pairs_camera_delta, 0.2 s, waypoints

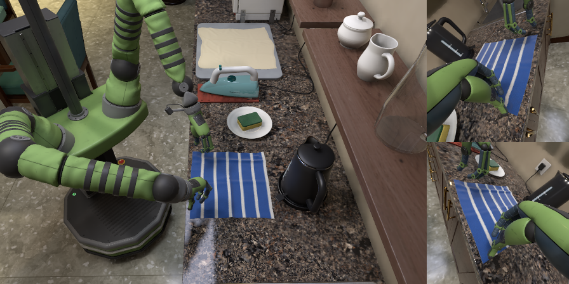R -63 206 1049, 0 65 76, 73 -52 45, 28, tips 15 19 147, 23 63 144, 6 62 144. L -56 14 1216, -4 63 78, -67 -59 45, 27, tips 15 -21 147, 23 -62 143, 6 -65 143. Camera 991, 1 -65 -76

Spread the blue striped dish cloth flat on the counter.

R: position x=+0 y=+7 z=-1 rotation rx=-2.4 ry=-3.1 rz=-0.4 thumb thumb_x=+0 thumb_y=+0 thumb_z=+0 index index_x=+0 index_y=+0 index_z=+0 middle middle_x=+0 middle_y=+0 middle_z=+0 | L: position x=-7 y=+3 z=+2 rotation rx=+0.4 ry=-2.0 rz=-2.3 grip=-8 thumb thumb_x=+0 thumb_y=-4 thumb_z=+0 index index_x=+0 index_y=+1 index_z=+0 middle middle_x=+0 middle_y=+1 middle_z=-1
